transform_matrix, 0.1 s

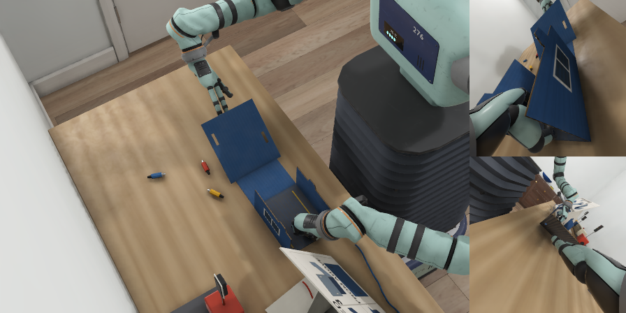R 429 -304 795, 1 12 -99, 10 99 12, 25, tips 47 87 63, 22 121 81, 3 129 86. L 420 140 759, 0 -1 -100, -62 79 0, 0, tips 13 -35 89, 16 -41 91, 5 -38 52. Base. Camera 789 635 2042, -22 -50 -84, -88 48 -6
right matrix: -0.995 0.097 0.013 0.429 0.098 0.988 0.120 -0.304 -0.001 0.121 -0.993 0.795; gripper: 0.025; thumb: 0.047 0.087 0.063; index: 0.022 0.121 0.081; middle: 0.003 0.129 0.086
left matrix: -0.788 -0.615 -0.004 0.420 -0.615 0.788 -0.009 0.140 0.009 -0.004 -1.000 0.759; gripper: 0.000; thumb: 0.013 -0.035 0.089; index: 0.016 -0.041 0.091; middle: 0.005 -0.038 0.052
base: 0.000 0.000 0.000

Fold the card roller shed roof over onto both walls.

right matrix: -0.995 0.096 0.013 0.428 0.097 0.988 0.120 -0.295 -0.001 0.121 -0.993 0.785; thumb: 0.048 0.087 0.063; middle: 0.003 0.129 0.085
left matrix: -0.788 -0.616 -0.007 0.420 -0.616 0.788 -0.002 0.140 0.007 0.003 -1.000 0.752; thumb: 0.019 -0.055 0.074; index: 0.021 -0.023 0.074; middle: 0.005 -0.038 0.053
